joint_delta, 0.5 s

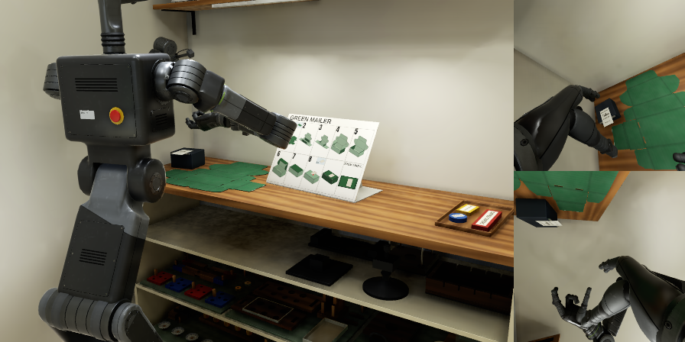R joints 51 37 -65 96 -36 25 -47, 516 21 1117, 55 69 46, -34 69 -64, 96, tips 15 -12 123, 23 106 124, 6 106 125, -10 40 66, -22 39 60. L joints 66 9 -25 81 20 -104 24, 607 141 1171, -1 0 -100, -100 0 1, 96, tips 15 12 123, 23 -106 124, 6 -106 125, -10 -40 66, -21 -39 60. Torso joints 391. Base. Camera -1189 -927 1367, 89 37 -25, 38 -92 -3

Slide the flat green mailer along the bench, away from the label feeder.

R488455526518774139814500t500500500i499500500m500500500r500499501l500500500 L499500500501500500500500t500500500i499500500m500500500r500500500l500500500 T501 B500500500
